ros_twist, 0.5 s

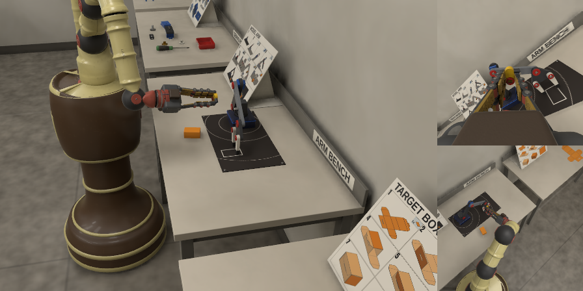R 451 -463 216, 98 13 -16, 0 -77 -64, 22. Base. Camera 188 -1853 901, 18 83 -53, 98 -21 0

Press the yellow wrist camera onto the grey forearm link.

twist: {linear: {x: 0.046, y: -0.007, z: -0.048}, angular: {x: 0.00, y: 0.03, z: -0.02}}
gripper: {position: 0.000}
cmd_vel: {linear: {x: 0.000, y: -0.001}, angular: {z: 0.000}}
